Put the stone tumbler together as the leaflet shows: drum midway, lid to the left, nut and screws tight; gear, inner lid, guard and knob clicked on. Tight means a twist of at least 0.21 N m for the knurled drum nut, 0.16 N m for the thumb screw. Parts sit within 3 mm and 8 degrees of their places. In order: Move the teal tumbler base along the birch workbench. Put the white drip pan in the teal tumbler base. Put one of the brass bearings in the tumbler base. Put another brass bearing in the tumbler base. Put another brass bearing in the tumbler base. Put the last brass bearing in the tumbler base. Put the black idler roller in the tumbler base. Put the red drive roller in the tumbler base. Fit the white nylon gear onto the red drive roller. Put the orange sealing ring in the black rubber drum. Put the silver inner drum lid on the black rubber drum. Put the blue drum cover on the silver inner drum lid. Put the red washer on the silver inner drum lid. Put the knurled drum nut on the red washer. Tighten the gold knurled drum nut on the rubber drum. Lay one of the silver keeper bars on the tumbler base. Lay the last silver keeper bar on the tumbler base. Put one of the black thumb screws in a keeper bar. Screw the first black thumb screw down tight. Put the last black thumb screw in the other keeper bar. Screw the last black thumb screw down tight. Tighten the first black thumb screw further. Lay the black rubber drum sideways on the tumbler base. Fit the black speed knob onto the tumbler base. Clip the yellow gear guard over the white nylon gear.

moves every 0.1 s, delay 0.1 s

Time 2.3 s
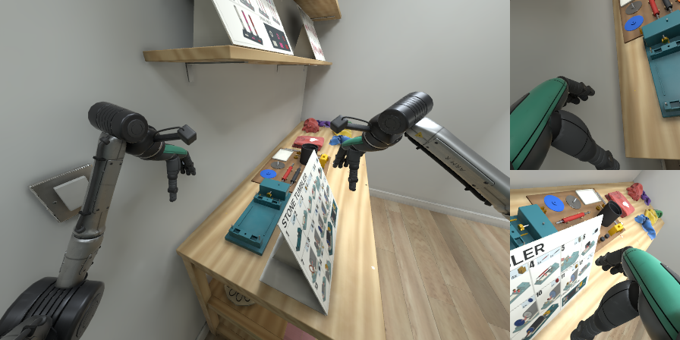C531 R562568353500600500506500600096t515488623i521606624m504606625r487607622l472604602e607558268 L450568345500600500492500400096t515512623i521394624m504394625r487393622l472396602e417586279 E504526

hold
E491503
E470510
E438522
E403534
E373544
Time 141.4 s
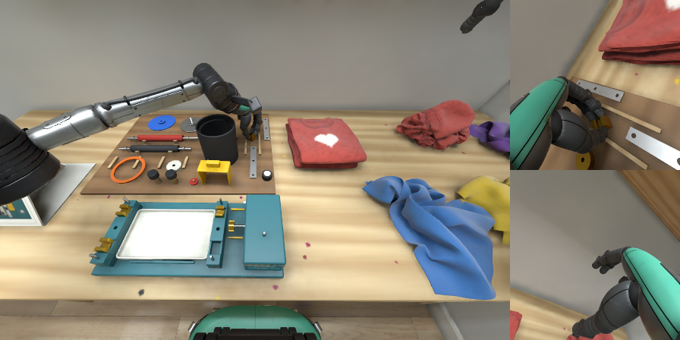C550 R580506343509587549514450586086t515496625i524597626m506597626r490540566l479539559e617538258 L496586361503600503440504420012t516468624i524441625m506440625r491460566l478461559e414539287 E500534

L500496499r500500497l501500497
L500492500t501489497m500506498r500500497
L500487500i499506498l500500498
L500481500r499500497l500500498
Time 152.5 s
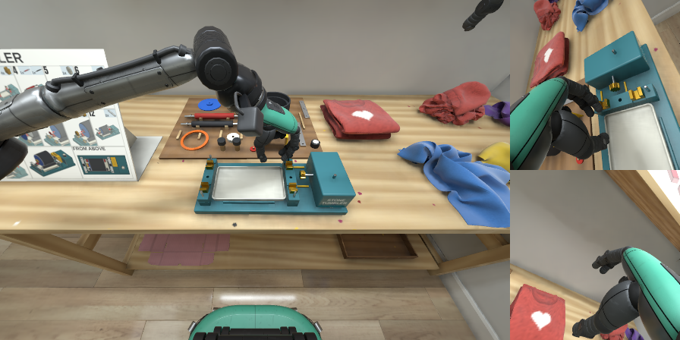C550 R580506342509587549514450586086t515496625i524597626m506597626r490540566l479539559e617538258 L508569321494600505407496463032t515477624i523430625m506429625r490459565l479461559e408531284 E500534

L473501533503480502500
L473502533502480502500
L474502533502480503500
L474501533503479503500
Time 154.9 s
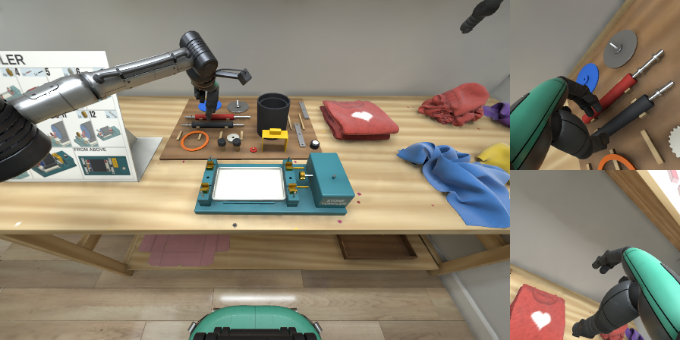C550 R580506343509587549514450586086t515496625i524597626m506597626r490540566l479539559e617538258 L462578378476597499500499400032t515477624i523430625m506429625r490460566l478461559e417530289 E500534

L501517500
L501523500
L500523500
L499516500501500500500
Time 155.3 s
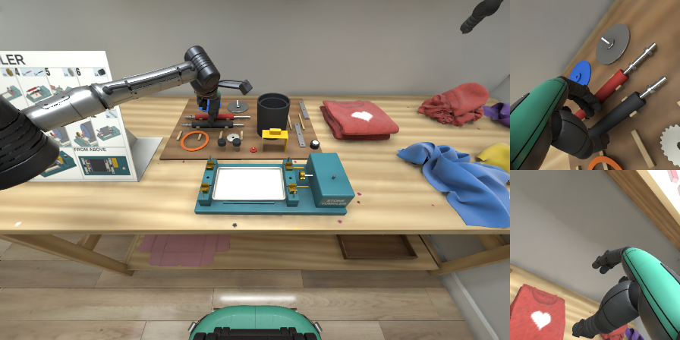C550 R580506343509587549514450586086t515496625i524597626m506597626r490540566l479539559e617538258 L463585378476597499500499400032t515477624i523430625m506429625r490460566l478461559e417533289 E500534

L500508500t500495500i500504500m500504500
L500503500
Li500504500m500504500
Lt500496500i500504500m500504500
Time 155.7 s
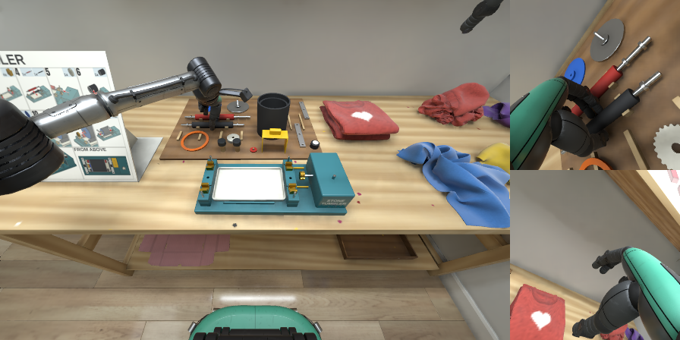C550 R580506343509587549514450586086t515496625i524597626m506597626r490540566l479539559e617538258 L463588378476597500500500400023t515472624i523434625m506433625r490460566l478461559e417535289 E500534

Lt500496500i500504500m500504500
Lt500496500i500504500m500504500
L500500499t500499500i501500500m501500500
Lt500495498i500502499m500502499
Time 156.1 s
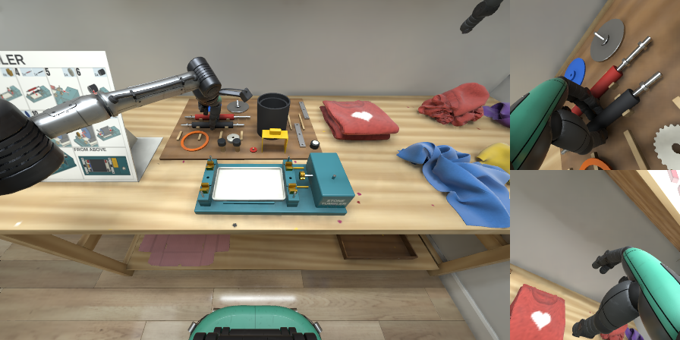C550 R580506343509587549514450586086t515496625i524597626m506597626r490540566l479539559e617538258 L463588378476597500500500400019t515471625i523436626m506436625r490460566l478461559e417535289 E500534

L500500499t501490497i499504498m500504498r500500497l501500497
L500498500t501488496i499507498m500506497
L500494500t501489497m500506498r500500497
L500489500r500500497l501500498
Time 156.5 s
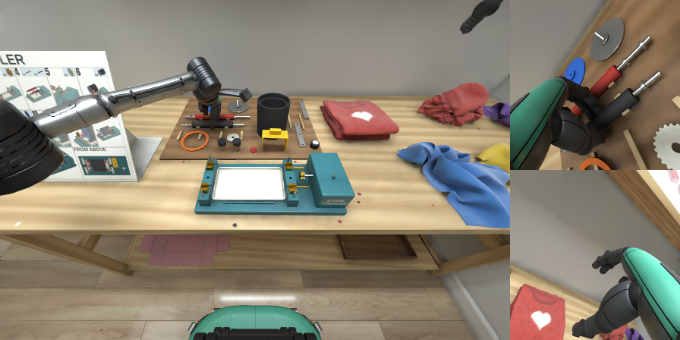C550 R580506343509587549514450586086t515496625i524597626m506597626r490540566l479539559e617538258 L463588378476597500500500400017t515469624i524437625m507436625r490460563l479461557e417535289 E500534

L500484499l501499498e499490500
L500478499t501489497r500500497l500500498
L500477499r500499497l500500498
L501480500
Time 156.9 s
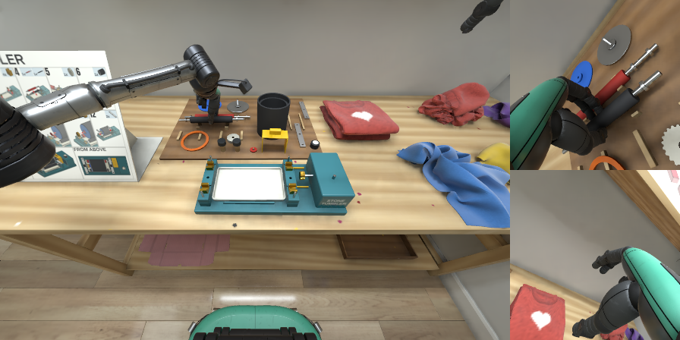C550 R580506343509587549514450586086t515496625i524597626m506597626r490540566l479539559e617538258 L463580378476597500500500400017t515469624i524437625m507437625r490459559l479460554e417531289 E500534

L500487500r500499497l500499498
hold
hold
Lr500499499l500499499
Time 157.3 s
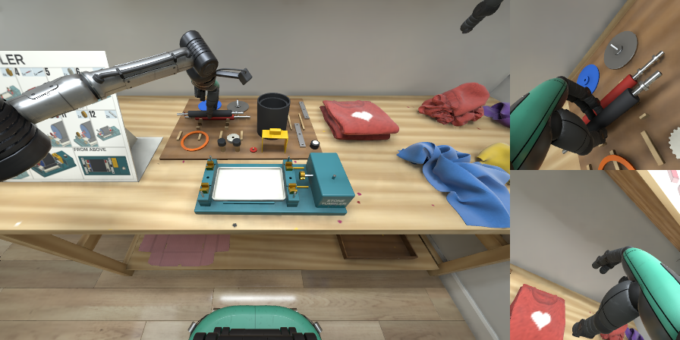C550 R580506343509587549514450586086t515496625i524597626m506597626r490540566l479539559e617538258 L463577378476597500500500400017t515469624i524437625m507437625r490458556l478459551e417530289 E500534

hold
L501498498
L504495489
L507490478
L512484464
L515480454e483489492
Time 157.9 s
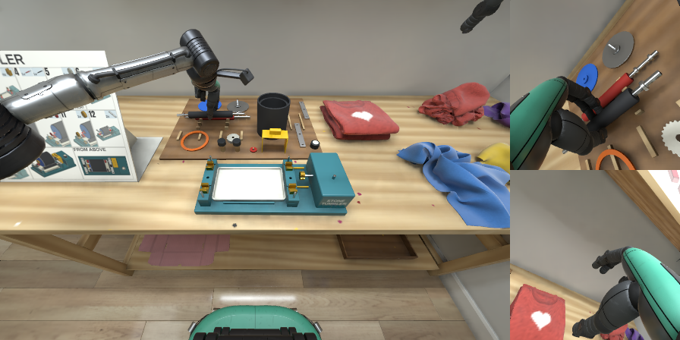C550 R580506343509587549514450586086t515496625i524597626m506597626r490540566l479539559e617538258 L465575372476597500500500400017t515469624i524437625m507437625r490458556l478458551e413529287 E500534

L517478449e485487492
L518479448e489488493
L521483448e495490496
L524489448
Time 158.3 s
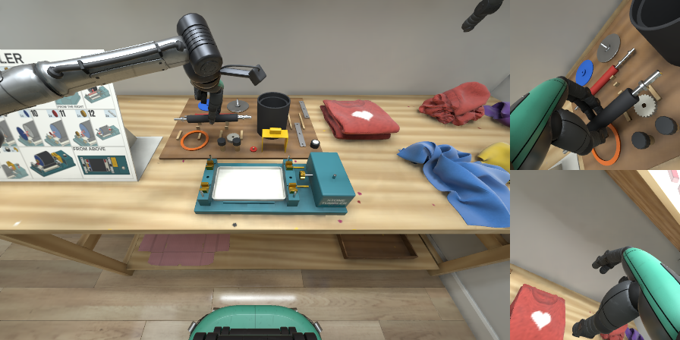C550 R580506343509587549514450586086t515496625i524597626m506597626r490540566l479539559e617538258 L472567352476597501500501400017t515469624i524437625m507437625r490458556l478458551e408524284 E500534

L528495449
L530497450
L530499449e515495507
L529500448e518487507
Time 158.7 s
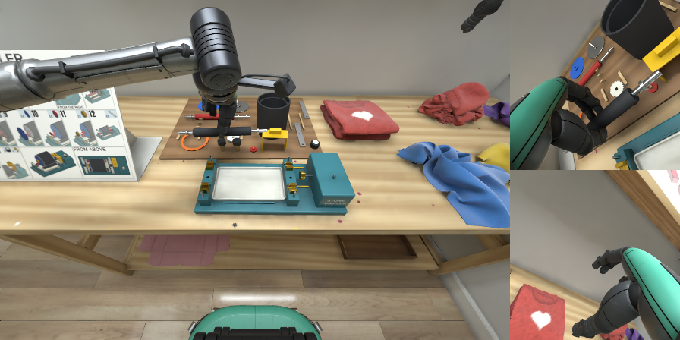C550 R580506342509587549514450586086t515496625i524597626m506597626r490540566l479539559e617538258 L481565334476597501500501400017t515469624i524437625m507437625r490458556l478458551e410524285 E500534

L528499447499501501500e520475505
L525500448e522466502
L521504455e522463499
L516511465e521471499
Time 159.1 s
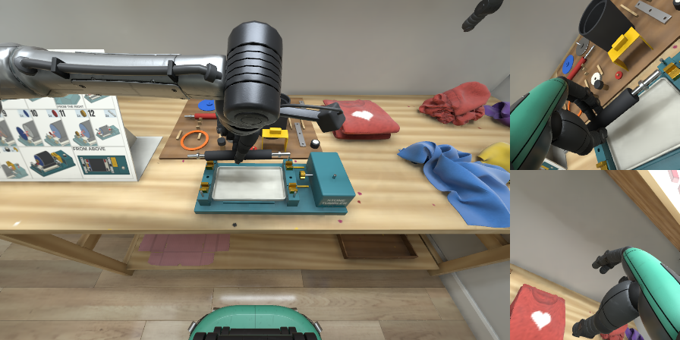C550 R580506342509587549514450586086t515496625i524597626m506597626r490540566l479539559e617538258 L492565313476597501499500400017t515469624i524437625m507437625r490458556l478458551e418515287 E500534

L509515480e514485500
L504515493
L500509499
L500503500
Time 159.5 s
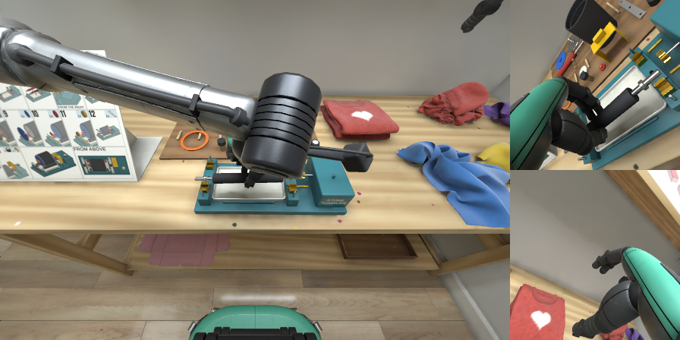C550 R580506342509587549514450586086t515496625i524597626m506597626r490540566l479539559e617538259 L496570304475597500499500400017t515469624i524437625m507437625r490458556l478458551e424508287 E500534

Lt502489497r499499499
hold
hold
hold
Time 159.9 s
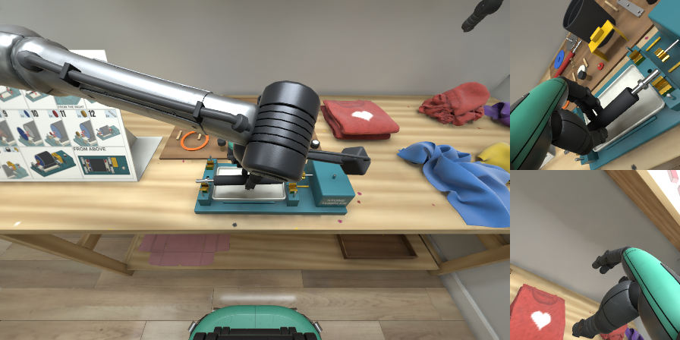C550 R580506342509587549514450586086t515496625i524597626m506597626r490540566l479539559e617538259 L496571304475597500499500400017t516469624i524437625m507437625r489457556l478458551e424508287 E500534

L499503500500501503500
L498507500500502507500
L499510500500502507500
L499511500500501504500
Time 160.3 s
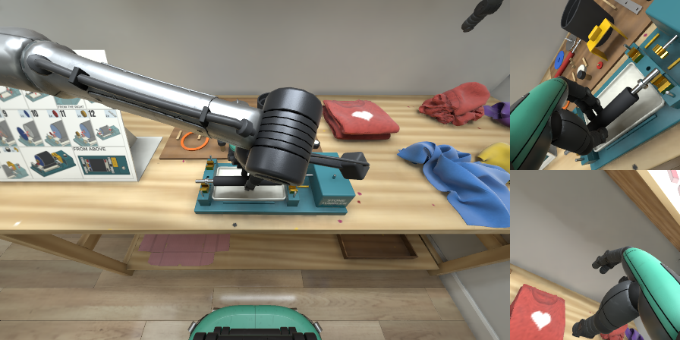C550 R580506342509587549514450586086t515496625i524597626m506597626r490540566l479539559e617538259 L496573304470595500498499400017t516469624i524437625m507437625r489457556l478458551e426509288 E500534

L500509499
L501506499
L503503500
L504501500
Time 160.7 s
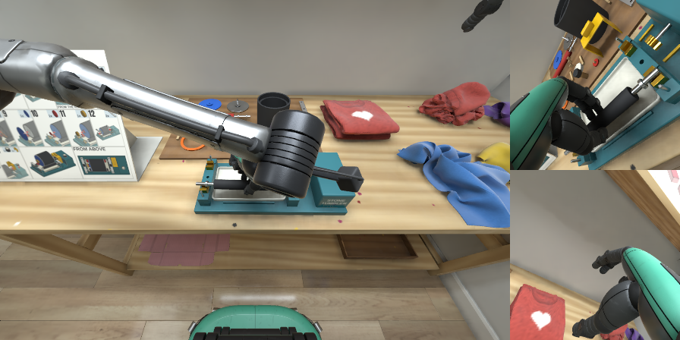C550 R580506342509587549514450586086t515496625i524597626m506597626r490540566l479539559e617538258 L496576304468595500497499400017t516469624i524437625m507437625r489457556l478458551e427510289 E500534

L503502500500500498500
L500503499500500496500
L498504499500500496500
L498504500500500497500
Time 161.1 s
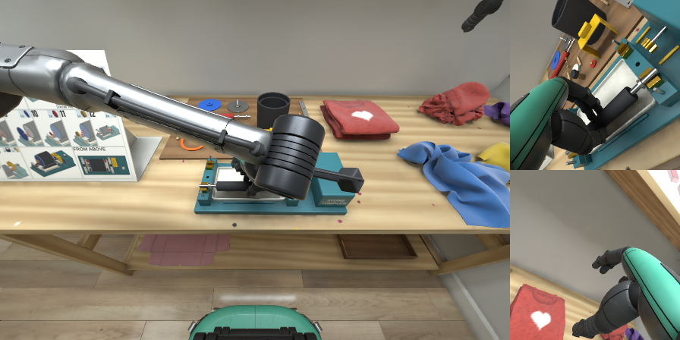C550 R580506342509587549514450586086t515496625i524597626m506597626r490540566l479539559e617538258 L497578304470595500497499400017t516469624i524437625m507437625r489457556l478458551e427511289 E500534

hold
hold
L500499499
hold
hold
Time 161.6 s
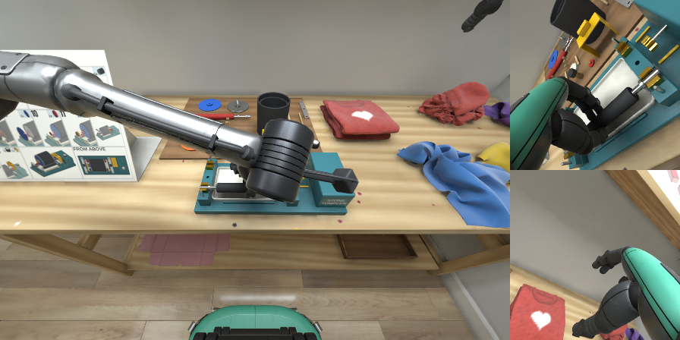C550 R580506342509587549514450586086t515496625i524597626m506597626r490540566l479539559e617538258 L496579304473596500497499400017t516469624i524437625m507437625r489457556l478458551e426512289 E500534

hold
L500500500t501492498i499505499m499504498
L500501500t500497499i500502499m500501499
Lt500501500i500499500m500499500
Lt500501500m500498500
Lt500502500i500498500m500498500
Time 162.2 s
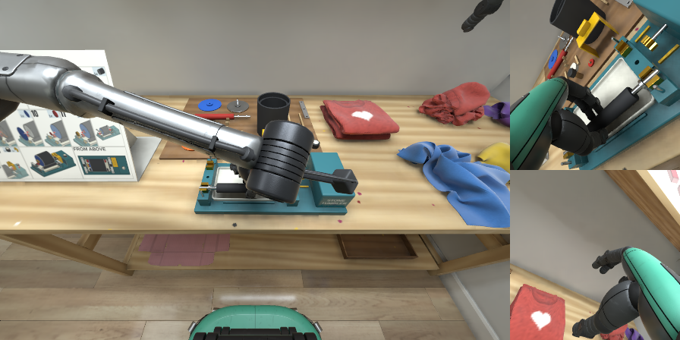C550 R580506342509587549514450586086t515496625i524597626m506597626r490540566l479539559e617538259 L496579304473596500497499400021t516471624i524435625m506435625r489457556l478458551e426512289 E500534

L500499500t500502500i500497500m500497500
L500495500t500503500i500496500m500497500
L500489500t500503500m500497500r500501502l500501501
L499479502r500502506l500501503
L497473508500500499500t500503500i500498500m500498500r500501505e493486493
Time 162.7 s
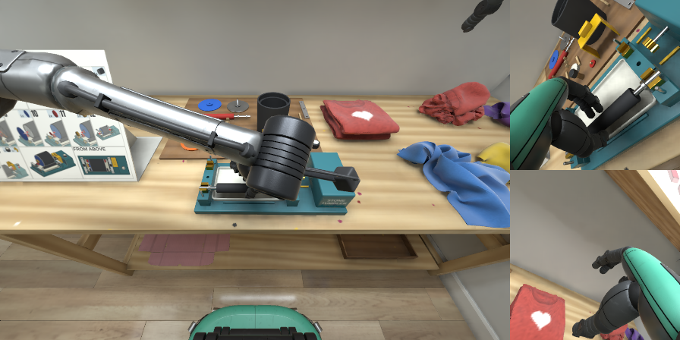C550 R580506342509587549514450586086t515496625i524597626m506597626r490540566l479539559e617538258 L496577304473596500497499400027t516474624i524432625m506432625r489457556l478459551e425511289 E500534

L491478523500500498500l501501506
L484488539500499496500r500500502
L479498550500499495500
L478501554500499495500r500500502
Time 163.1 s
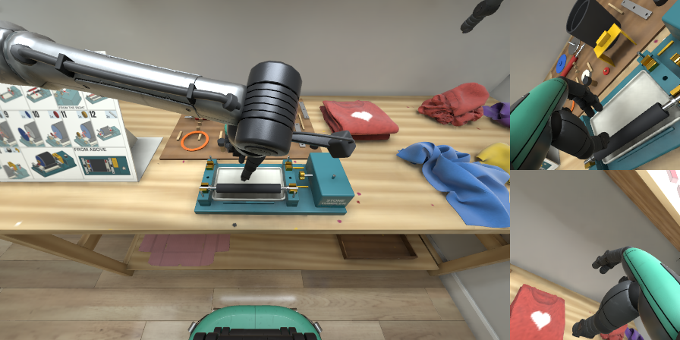C550 R580506343509587549514450585086t515496625i524597626m506597626r490540566l479539559e617538259 L492569315476597500498499400032t515477624i524430625m506430625r490459562l478460558e416510286 E500534

L479502554500500495500r500500502l500500501e480510494
L479501554501500495500r500500502e485508495
L479501554501499495500e490507497
L478503554501499495500r500500501
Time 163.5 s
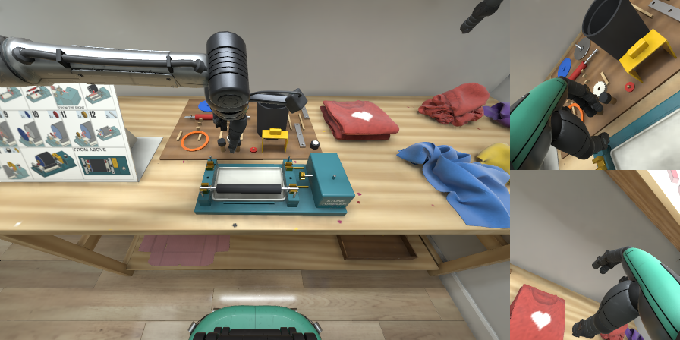C550 R580506343509587549514450585086t515496625i524597626m506597626r490540566l479539559e617538258 L485570335482598499498499400032t515477624i524430625m506430625r490459564l478460559e411513284 E500534

L479502555501500494500r500501501l501501501
L479502555501500494500
L479502554501499495500r500501501e506509505
L479502554501499495500e511507507
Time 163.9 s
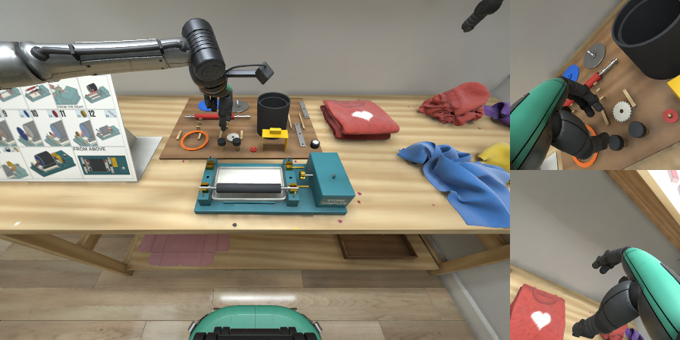C550 R580506342509587549514450586086t515496625i524597626m506597626r490540566l479539559e617538258 L477571357489599499499499400032t515477624i524430625m506430625r490460565l479461560e410517284 E500534

L480501554501499495500
L480503554501500494500
L482506549501500495500
L485509541501500496500
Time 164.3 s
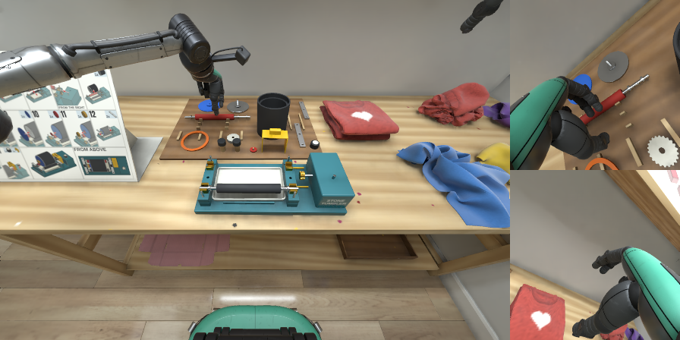C550 R580506343509587549514450586086t515496625i524597626m506597626r490540566l479539559e617538258 L469572379496600499500499400032t515477624i524430625m506430625r490460566l479461560e416522288 E500534

L492512525
L497513511
L500509502
L501504500501499499500
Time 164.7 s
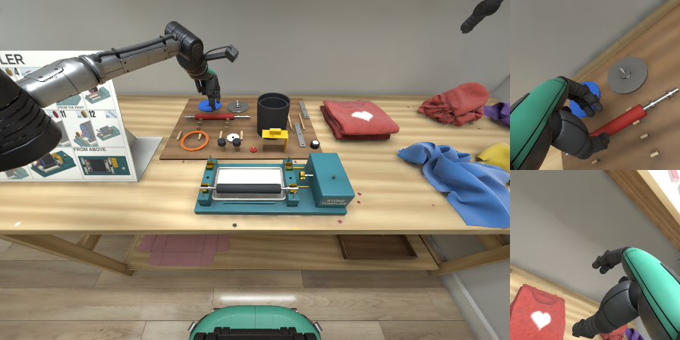C550 R580506343509587549514450586086t515496625i524597626m506597626r490540566l479539559e617538258 L464577390500600499500499400032t515477624i524430625m506430625r490460566l479461560e423527291 E500534

L501500499
L501500499500500500500
hold
L500499500
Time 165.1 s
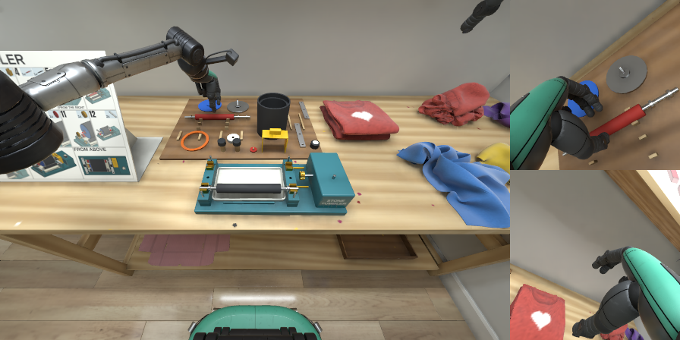C550 R580506343509587549514450586086t515496625i524597626m506597626r490540566l479539559e617538258 L464577390500600500500500400032t515477624i524430625m506430625r490460566l479461560e423527291 E500534

hold
L500503500
L500510500
L499517500
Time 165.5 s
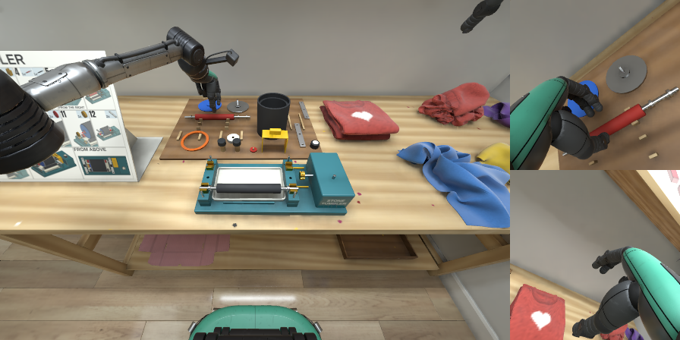C550 R580506343509587549514450586086t515496625i524597626m506597626r490540566l479539559e617538259 L464579391500600500500500400032t515477624i524430625m506430625r490460566l479461560e423528291 E500534

L499523500501500501500e499506500
L499522500
L500515500
L500507500t500496500i500505500m500504500
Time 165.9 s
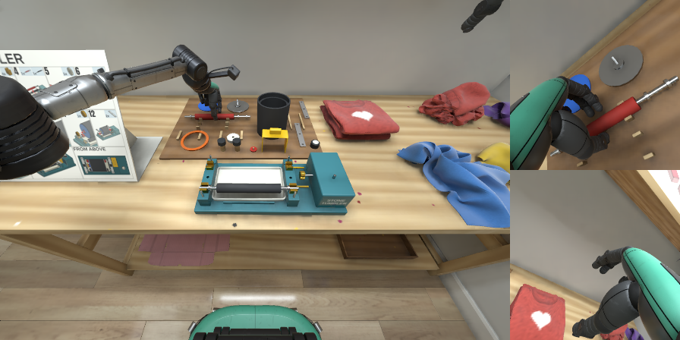C550 R580506342509587549514450586086t515496625i524597626m506597626r490540566l479539559e617538258 L464587390499600500500500400032t515477624i524430625m506430625r490460566l479461560e423530291 E500534

L501503499
L500501499t499496500i500505500m500504500
Lt499497500i500505500m500504500
L500500500t500497500i500505500m500504500
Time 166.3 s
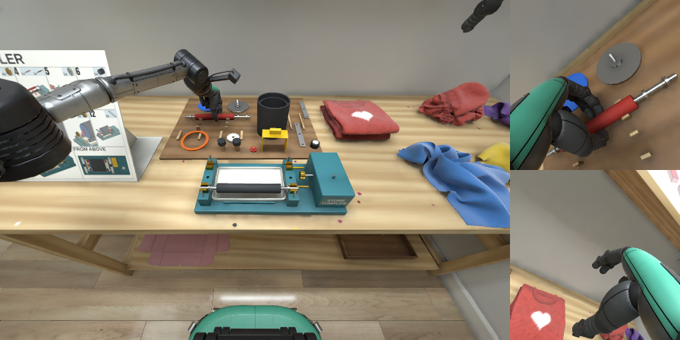C550 R580506342509587549514450586086t515496625i524597626m506597626r490540566l479539559e617538259 L464588390499600500500500400023t515473624i524435625m506435625r490460566l479461560e423531291 E500534

Lt500497500i500501500m500504500
Lt500501500i499501500m500499500
L500500499t500496499i499503499m500501499r500500499l500499499
Lt501491497i499506498m500504498r500500497l501500497
L500498499t501488497i499508498m500506498l501500497
L500494499r500500497l501500497
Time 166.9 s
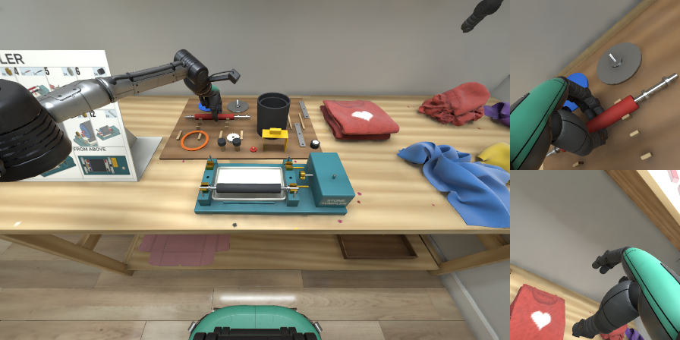C550 R580506342509587549514450586086t515496625i524597626m506597626r490540566l479539559e617538258 L464588390499600500500500400018t515470624i524437625m506437625r490460564l479461558e423531291 E500534

L500489500r500500497l501500497
L500483500
L500477499r500500497l500500498
L500476499l500500498
